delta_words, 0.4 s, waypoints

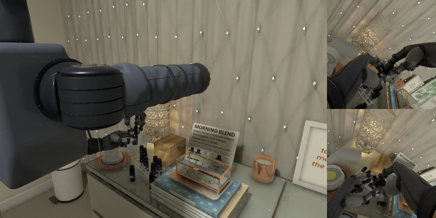R -128 341 812, 0 100 0, 69 0 72, 12, tips 9 32 123, 24 55 125, 7 63 126, -10 43 56, -22 42 51. L -132 374 810, 99 2 -17, -17 1 -99, 18, tips 16 -30 124, 24 -64 125, 7 -63 125, -10 -43 56, -22 -42 50. Base. Camera 545, 0 28 96, 100 1 0

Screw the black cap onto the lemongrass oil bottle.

R up 1 cw 5 close 12t514524491i498492496m499485493r500499500l500500500 L left 1 up 1 away 1 tipaway 0 close 15t502471488i498516494m498516493r500500500l501501500 B500500500
